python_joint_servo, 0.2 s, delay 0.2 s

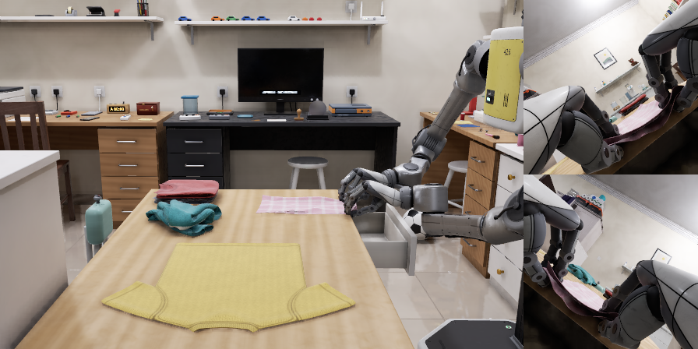R joints 14 35 -66 101 -69 -51 106, 538 -64 771, 73 19 -66, 64 16 75, 1, tips 16 36 134, 25 52 135, 7 54 136, -11 52 132. L joints 17 33 -70 101 -67 -56 105, 537 46 771, 72 -17 -67, -65 16 -75, 2, tips 16 -36 134, 25 -53 135, 7 -55 136, -11 -51 131. Torso joints 704. Base. Camera 763 1482 1222, 2 -97 -24, -100 -2 0
right.servo_j([0.248, 0.610, -1.157, 1.766, -1.208, -0.893, 1.847])
right.gripper.move(0.001)
right.move_thumb(0.016, 0.036, 0.134)
right.move_index(0.025, 0.052, 0.135)
right.move_middle(0.007, 0.054, 0.136)
right.move_ring(-0.011, 0.052, 0.132)
left.servo_j([0.303, 0.584, -1.230, 1.757, -1.165, -0.976, 1.829])
left.gripper.move(0.002)
left.move_thumb(0.016, -0.036, 0.134)
left.move_index(0.025, -0.053, 0.135)
left.move_middle(0.007, -0.055, 0.136)
left.move_ring(-0.011, -0.051, 0.131)
torso.move(0.704)
base.move(0.000, 0.000, 0.000)

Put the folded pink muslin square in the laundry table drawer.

right.servo_j([0.259, 0.618, -1.168, 1.774, -1.190, -0.902, 1.840])
right.gripper.move(0.000)
right.move_thumb(0.017, 0.043, 0.132)
right.move_index(0.024, 0.047, 0.133)
right.move_middle(0.006, 0.049, 0.135)
left.servo_j([0.304, 0.586, -1.227, 1.765, -1.154, -0.975, 1.817])
left.gripper.move(0.000)
left.move_thumb(0.017, -0.044, 0.132)
left.move_index(0.023, -0.047, 0.133)
left.move_middle(0.006, -0.051, 0.134)
left.move_ring(-0.011, -0.052, 0.131)
